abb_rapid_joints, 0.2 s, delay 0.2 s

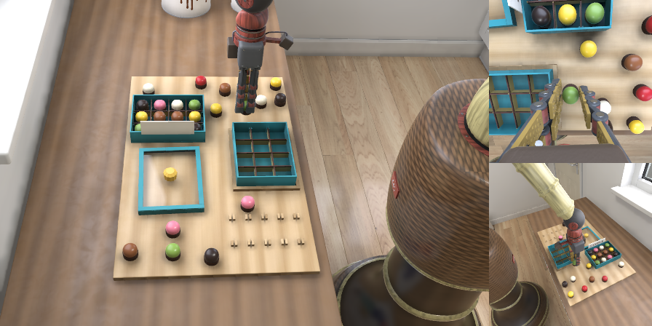R joints 21 22 37 90 4 32 -31, 547 -187 864, 0 4 -100, 12 -99 -4, 27. Torso joints 259. Base. Camera 572 798 1722, -3 -68 -74, -100 -3 7
MoveAbsJ [21.0,22.2,37.0,89.5,4.0,31.9,-31.2], vmax, fine, tool0;
g_MoveTo 26.8;
Set_torso [259.3];
Set_base [0.0,0.0,0.0];

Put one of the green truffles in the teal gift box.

MoveAbsJ [17.7,15.0,39.8,97.3,17.7,33.0,-39.8], vmax, fine, tool0;
g_MoveTo 25.0;
Set_base [0.1,-0.2,0.0];
